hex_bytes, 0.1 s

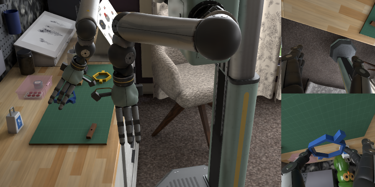R -334 720 1303, -46 88 8, -23 -3 -97, 86, tips 0 -54 145, 23 91 138, 0 49 146, -23 90 138. L -64 626 930, 0 100 0, -17 0 99, 126, tips 0 76 145, 23 -74 147, 0 -74 147, -23 -74 147. Base. Camera 841, -2 49 87, 100 3 0

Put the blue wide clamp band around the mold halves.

7B17397E58227FF828706800800800800800800800800800800800800800800800800800800000800800800800800800800800800800800800800800800
